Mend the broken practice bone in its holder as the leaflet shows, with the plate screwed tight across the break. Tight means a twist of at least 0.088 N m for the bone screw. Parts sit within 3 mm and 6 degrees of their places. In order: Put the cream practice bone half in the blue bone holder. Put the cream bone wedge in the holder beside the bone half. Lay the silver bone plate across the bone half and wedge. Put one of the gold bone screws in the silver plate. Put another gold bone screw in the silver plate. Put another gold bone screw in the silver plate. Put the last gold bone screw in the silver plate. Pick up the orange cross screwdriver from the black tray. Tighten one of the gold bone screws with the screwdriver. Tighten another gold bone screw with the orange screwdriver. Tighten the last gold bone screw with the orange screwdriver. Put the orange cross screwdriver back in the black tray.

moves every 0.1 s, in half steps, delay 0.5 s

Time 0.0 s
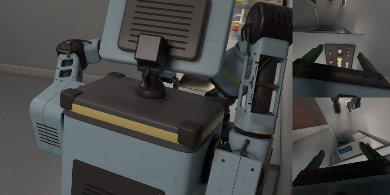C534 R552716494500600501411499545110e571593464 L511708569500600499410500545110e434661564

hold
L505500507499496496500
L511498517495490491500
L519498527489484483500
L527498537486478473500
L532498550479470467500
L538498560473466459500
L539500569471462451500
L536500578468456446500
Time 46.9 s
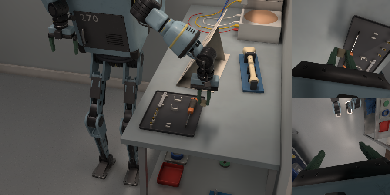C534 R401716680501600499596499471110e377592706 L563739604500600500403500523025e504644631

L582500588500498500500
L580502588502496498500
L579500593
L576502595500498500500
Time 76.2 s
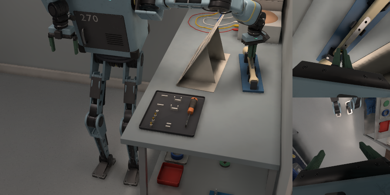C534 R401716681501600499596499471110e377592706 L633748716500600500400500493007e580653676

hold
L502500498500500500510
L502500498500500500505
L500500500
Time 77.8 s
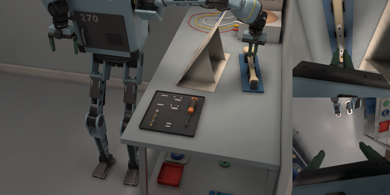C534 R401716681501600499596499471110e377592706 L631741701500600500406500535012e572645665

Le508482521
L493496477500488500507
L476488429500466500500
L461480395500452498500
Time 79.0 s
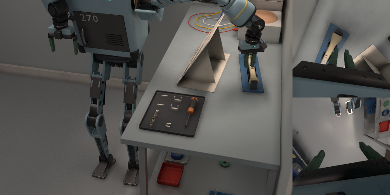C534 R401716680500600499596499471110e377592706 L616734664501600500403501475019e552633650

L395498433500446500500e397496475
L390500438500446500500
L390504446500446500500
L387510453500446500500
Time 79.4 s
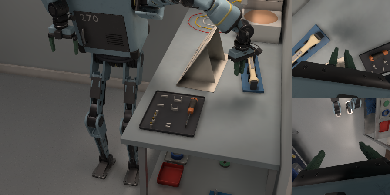C534 R401716680500600499596499471110e377592706 L598732643500600500421500438019e531632639

L386510457498448500500
L383514462498448500500
L384518468500446500500
L382524470500446500500e405516523
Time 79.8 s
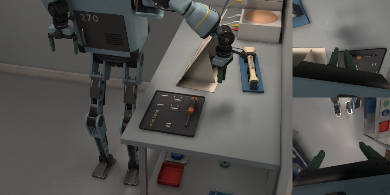C534 R401716680500600499596499471110e377592706 L574731628501600500453500412019e507633635

L383528474500446500500e416516527
L383532476498446500500e424514529
L388540477498448500500e438512526
L400540479500452502500e463502519
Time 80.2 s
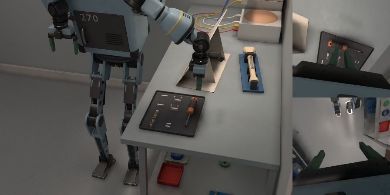C534 R401716680500600499596499471110e377592706 L548734619501600500492500400019e483636637

L419536481500460502500e486494511
L446528484498472500500e497494505
L476526492500486500500e505504495
L493516497e505506495
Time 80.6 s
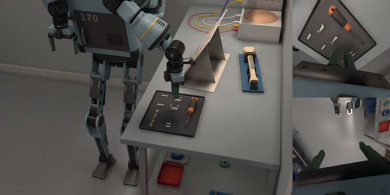C534 R401716680501600499596499471110e377592706 L522741613501600500533500405019e466639643

hold
hold
L502502502
hold
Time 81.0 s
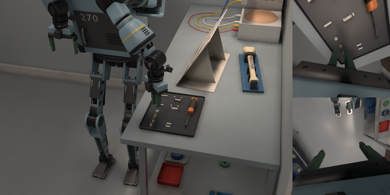C534 R401716680501600499596499471110e377592706 L506749609500600500556500417019e464639644

L500508500
L500526502
L502534502
L502528500
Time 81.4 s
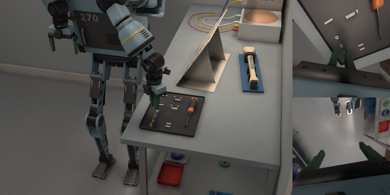C534 R401716681501600499596499471110e377592706 L506750609500600500557500418019e464640644

L500520500
L500514500
L500510500
L500506500
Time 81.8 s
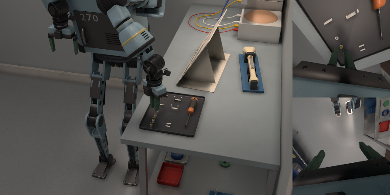C534 R401716681501600499596499471110e377592706 L506754610500600501557500418019e465643642

hold
hold
L500500500500500500480
hold
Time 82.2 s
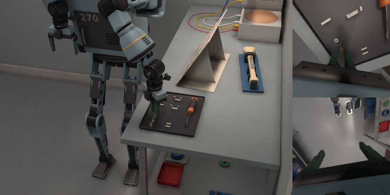C534 R401716680501600499596499471110e377592706 L506758609500600500557500418019e466645641

hold
hold
hold
hold
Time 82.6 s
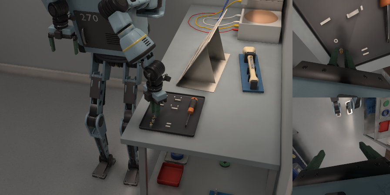C534 R401716680501600499596499471110e377592706 L506758609500600500557500418018e466645641

L500496500
L500488500
L500476500
L504466501500498500500
L530462506500486500500
L562460513500470500500
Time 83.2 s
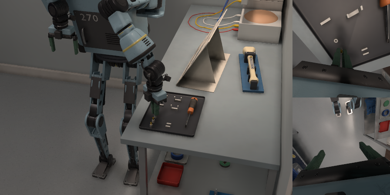C534 R401716680501600499596499471110e377592706 L506758609500600500557500418007e466645641

L588458513500456500500
L604456512500446500500e561474480
L612458513500442500500
L614462511500442500500
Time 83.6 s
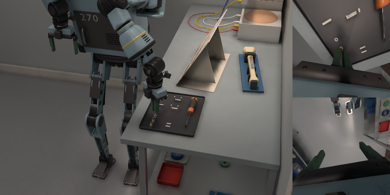C534 R401716680501600499596499471110e377592706 L507752610500600500558500419008e466641642

L614466511500444500500
L615472514500444498500
L616476518500442498500e578508483
L616478522500442500500e585510486
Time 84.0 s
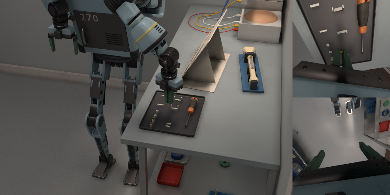C534 R401716680501600499596499471110e377592706 L528743613500600500583500445008e479636638

L616482529500442500500e586510492
L613486537500442498500
L609490546500442498500
L606496555500442498500
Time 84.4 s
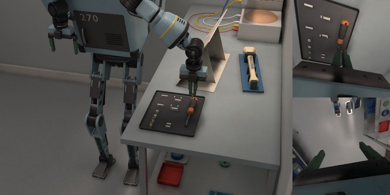C534 R401716680501600499596499471110e377592706 L554736616500600500599500486008e495637634

L602498564498442498500
L596500573498444500500
L587502581500444500500
L580506588500442500500e578514526
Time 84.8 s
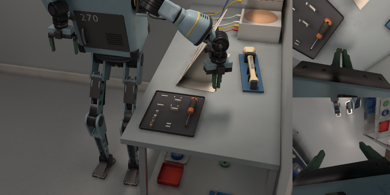C534 R401716680501600499596499471110e377592706 L579732623500600500595500530008e514640633

L573508594500442498500e577512530
L568508599500442498500
L561510602500442500500
L553512606500444500500
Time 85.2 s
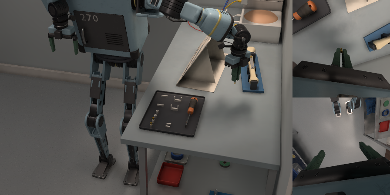C534 R401716680501600499596499471110e377592706 L601732638499600500573501568008e533645636

L550514611500442498500
L543514606500444498500
L533512596502454500500
L525512577502464500500
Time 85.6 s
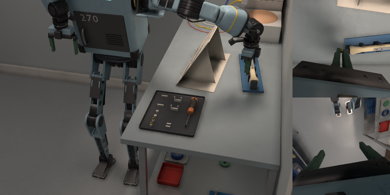C534 R401716680501600499596499471110e377592706 L617733660500600500535500594008e550649643

L514518542500480500500
L505520513
L500514500
hold
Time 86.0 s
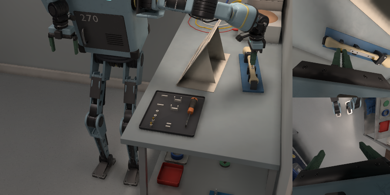C534 R401716681501600499596499471110e377593706 L627737684500600500493500600008e564654653

hold
hold
L500504500
L500510498
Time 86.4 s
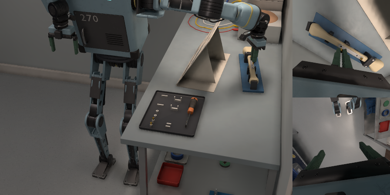C534 R401716681501600499596499471110e377593706 L630740692500600500480500598008e567656657

L500512500
L500512500
L500510500
L500510500
L500508500
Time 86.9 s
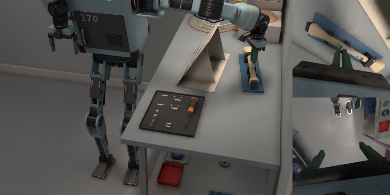C534 R401716680501600499596499471110e377593706 L630741691500600500481500598008e568656657

L500506500
L500506500
L500508500
hold
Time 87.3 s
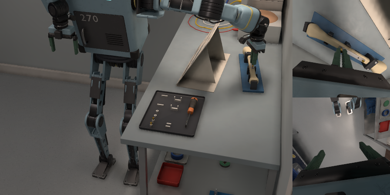C534 R401716680501600499596499471110e377593706 L630744691500600500481500598008e568657658

L500502500
hold
hold
L500504500
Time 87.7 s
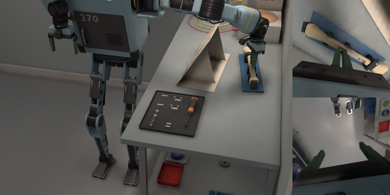C534 R401716680501600499596499471110e377593706 L630745691500600500481500598008e568657658

L500508500
L500508500
L500506500500508500500
L500502500500548500500
L500502500500590500500
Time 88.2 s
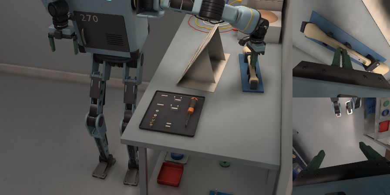C534 R401716680501600499596499471110e377593706 L630746691500600500481500598008e569657658

L500502500500610500500
L500502500500614500500
L500502500500612500500
L500502500500614502500
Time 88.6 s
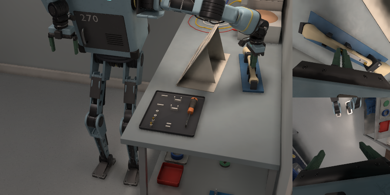C534 R401716681501600499596499471110e377593706 L630747691500600500496500600008e569657659

L500502500500612502500e506484511
L500502500500612500500
L500502500500612500500
L502502500500612502500
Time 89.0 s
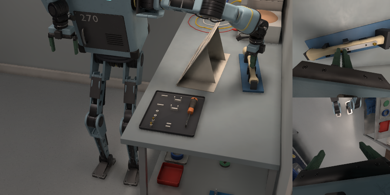C534 R401716681501600499596499471110e377593706 L630747691500600500573500568008e569655659

L502502500500614502500
L502502500500614500500
L502502500500614500500
L502502500500612500500
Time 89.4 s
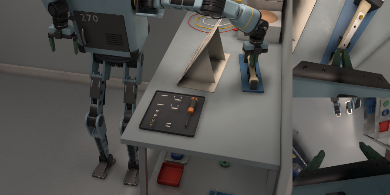C534 R401716681501600499596499471110e377592706 L630747691500600500599500489008e570652661

L502502500500612500500
L502502500500614500500
L502502500500614500500
L502502500500612500500
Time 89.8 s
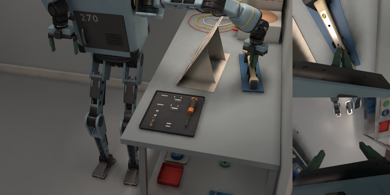C534 R401716681501600499596499471110e377592706 L630747691500600500556500417008e571650663

L502502500500612500500
L502502500500612500500
L502500500500614502500
L502500500500614500500
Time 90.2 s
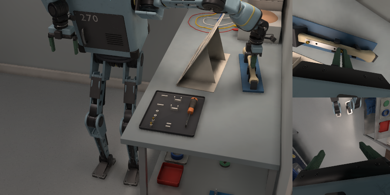C534 R401716681501600499596499471110e377592706 L630747691500600500473500404008e572647665

L502500500500612500500
L502500500500612500500
L502500500500614500500
L502500500500606500500
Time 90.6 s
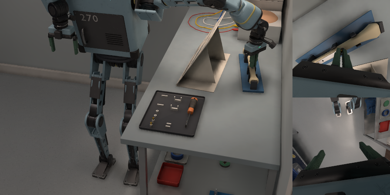C534 R401716681501600499596499471110e377592706 L630748691500600500409500459008e574645668

L502500500500564500500
hold
hold
hold
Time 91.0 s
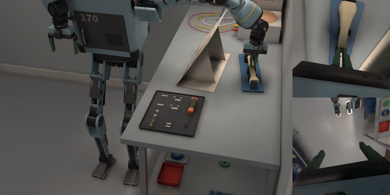C534 R401716680501600499596499471110e377592706 L630748691500600500410500543008e575642672

L502500500500500498510
L502500500500500498505
hold
hold
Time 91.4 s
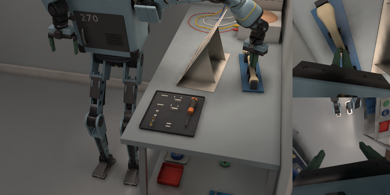C534 R401716680501600499596499471110e377592706 L630748691500600500425500567008e575641673

hold
hold
L500494500
L500482500e488498482
L490476480500492500500e480494469
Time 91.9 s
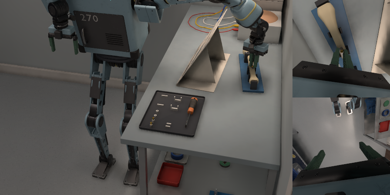C534 R401716680501600499596499471110e377592706 L630748691500600500425501567013e575641673

L477480445500478502500
L464484417500462500500
L451486404500448500500
L458488421500456500500
L478494461500478500500e481486485
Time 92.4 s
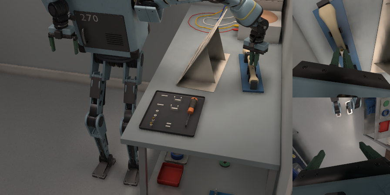C534 R401716681500600499596499471110e377592706 L629745690501600500424501565013e573640670

Le507488513
L500500500500498500507e509488517
L480496469500480500500e480492483
L449488424500456500500
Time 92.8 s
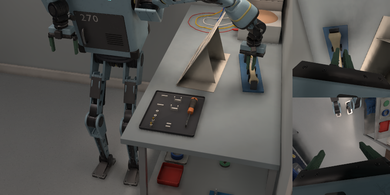C534 R401716680501600499596499471110e377592706 L621741671500600500407500537013e563635659

L427488406500444500500
L419488408500440500500
L416490414500438500500
L413492421500440500500
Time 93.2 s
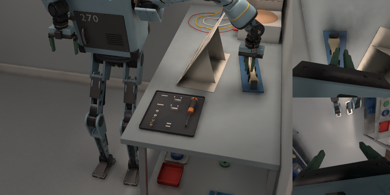C534 R401715681500600499596499471110e377592706 L618741668500600500404500528020e562633659

L408494424500440500500
L404496427498440500500
L404498433498440500500
L400498438500440500500
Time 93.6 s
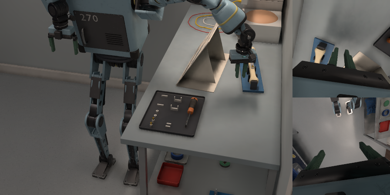C534 R401716680501600499596499471110e377592706 L601738647500600500401500484020e543631645

L397500441500440500500
L396502445500440500500
L394504449500440500500
L391506452500440500500
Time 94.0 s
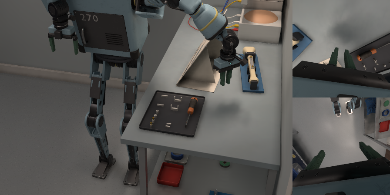C534 R401716680500600499596499471110e377592706 L580737631500600500419500441020e521632637

L392508456498440500500
L388510459498440500500
L386514461500438500500e411516523
L389518464500440500500
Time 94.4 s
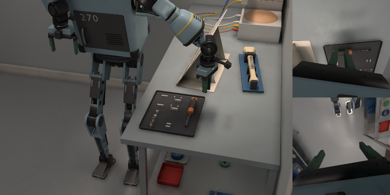C534 R401716680500600499596499471110e377592706 L556737618500600500454500411020e497635634

L392522466498440500500e432518525
L394526470498440500500e446512525
L410530477500448500500e469504516
L431532481500458500500e491500506
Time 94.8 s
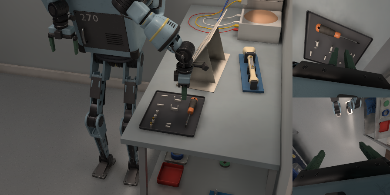C534 R401716680500600499596499471110e377592706 L531739609500600500498500400020e476639638

L461528487498474502500e498506500
L489520494e496516499
L500514500e496512499
L500504500e500504498
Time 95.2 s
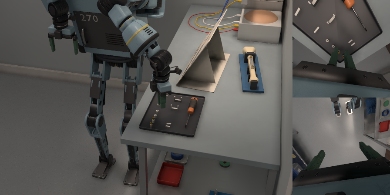C534 R401716680501600499596499471110e377592706 L509745602501600500541500409020e464642643

Le500498500
hold
hold
L500514500
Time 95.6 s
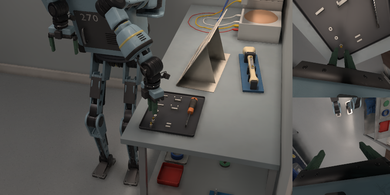C534 R401716680501600499596499471110e377592706 L504750601500600500551500414020e463645643

L502532500
L502534500
L500526500
L500516502
